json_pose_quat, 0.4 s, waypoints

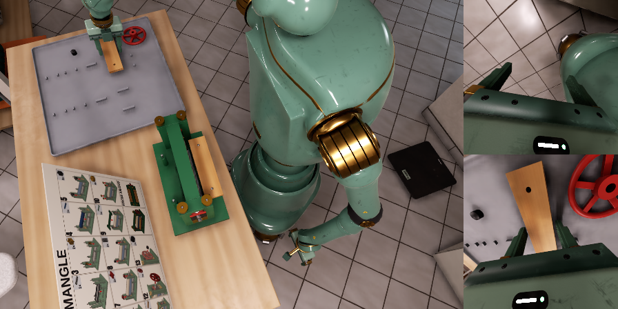R 520 -497 883, 15 1 -99, -99 -3 -15, 57. L 75 344 423, 1 1 -100, 0 -100 -1, 110. Base. Camera 402 422 1765, -15 -39 -91, -94 35 1
{"right": {"position": [0.520, -0.497, 0.883], "rotation": [0.057, -0.714, 0.696, -0.052], "gripper": 0.057}, "left": {"position": [0.075, 0.344, 0.423], "rotation": [0.003, -1.000, 0.000, -0.005], "gripper": 0.110}, "base": [0.000, 0.000, 0.000]}

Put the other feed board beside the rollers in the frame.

{"right": {"position": [0.520, -0.497, 0.885], "rotation": [0.057, -0.717, 0.692, -0.052], "gripper": 0.045}, "left": {"position": [0.075, 0.343, 0.423], "rotation": [0.000, -1.000, 0.000, 0.000]}}
